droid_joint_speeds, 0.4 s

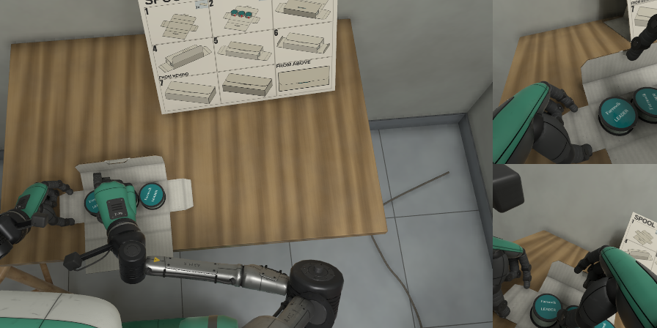R joints 41 37 -78 124 -20 -64 91, 434 33 94, 40 35 -85, 89 7 45, 42, tips 15 8 125, 15 86 126, 7 44 74, -10 40 66, -21 39 59. L joints 17 54 -45 119 20 -44 77, 443 125 14, 5 -47 -88, -99 -12 1, 37, tips 15 -10 124, 17 -79 126, 6 -45 63, -10 -43 56, -22 -42 51. Torso joints 239. Base. Camera 63 -249 1241, 35 -2 -94, -7 -100 0

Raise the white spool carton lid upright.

[-0.10, 0.05, -0.08, 0.11, -0.29, -0.06, 0.07, 0.56, 0.000, 0.000, 0.000, 0.000, 0.000, 0.000, 0.000, 0.000, 0.000, 0.000, 0.000, 0.000, 0.000, 0.000, 0.000, 0.00, 0.00, 0.00, 0.01, 0.00, 0.00, 0.00, 0.77, 0.000, 0.000, 0.000, 0.000, 0.000, 0.000, 0.000, 0.000, 0.000, 0.000, 0.000, 0.000, 0.000, 0.000, 0.000, -0.002, 0.000, 0.000, 0.000]
